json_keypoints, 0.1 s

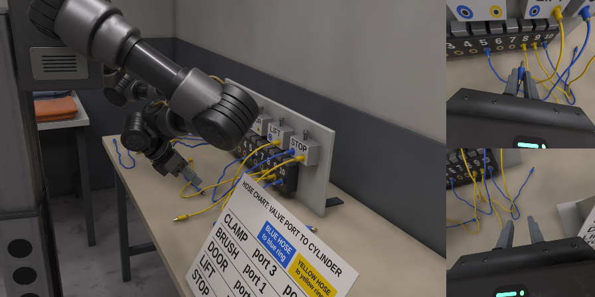R 348 -166 196, 69 13 -71, 18 -98 0, 30. L 520 147 178, 66 -16 -73, -22 -97 1, 14. Base. Camera 155 -1164 687, 24 90 -37, 97 -25 3
{"right": {"points": [264.7, -181.1, 281.0, 343.4, -141.2, 195.9, 352.4, -190.0, 195.9]}, "left": {"points": [440.6, 166.0, 265.4, 516.6, 130.9, 177.7, 524.1, 163.7, 177.5]}, "base": [0.0, 0.0, 0.000]}

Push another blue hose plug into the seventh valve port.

{"right": {"points": [264.8, -181.2, 280.9, 343.5, -141.4, 195.9, 352.5, -190.1, 195.8]}, "left": {"points": [444.5, 153.9, 252.8, 524.4, 133.0, 165.2, 527.1, 152.8, 165.2]}}
